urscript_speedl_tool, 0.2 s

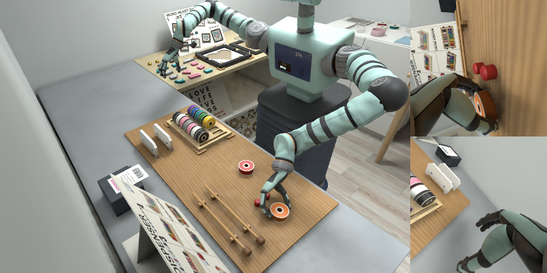R -188 522 1152, 0 100 0, -80 0 -60, 68, tips 13 -1 105, 20 80 105, 6 79 105. L 181 679 486, 26 71 -66, 93 0 37, 54, tips 13 -5 105, 20 -71 106, 5 -71 105. Base. Camera 704, -4 62 78, 100 6 0

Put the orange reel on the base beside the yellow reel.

speedl(in_tool([0.000, 0.000, 0.000, 0.00, 0.00, 0.00]), a=5) # right
rq_move(41) # right
set_thumb([0.000, 0.000, 0.000]) # right
set_index([0.000, 0.000, 0.000]) # right
set_middle([0.000, 0.000, 0.000]) # right
speedl(in_tool([0.002, -0.007, -0.083, 0.04, 0.17, -0.03]), a=5) # left
rq_move(141) # left
set_thumb([0.000, -0.049, -0.005]) # left
set_index([0.000, 0.023, 0.001]) # left
set_middle([0.000, 0.029, -0.005]) # left
set_base([0.000, 0.000, 0.00])
